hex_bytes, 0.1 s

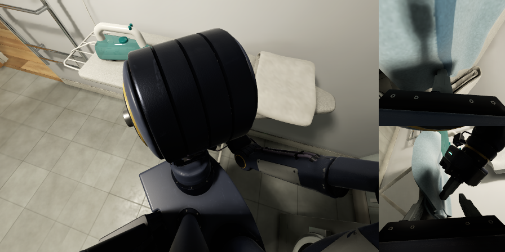R 78 484 319, -47 12 88, 5 -99 16, 74. L 63 489 386, 58 69 42, 24 -64 73, 0. Camera 1404, 0 90 44, 100 0 0

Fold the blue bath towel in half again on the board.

7F97CD806800800800B09800800800800800800FE0
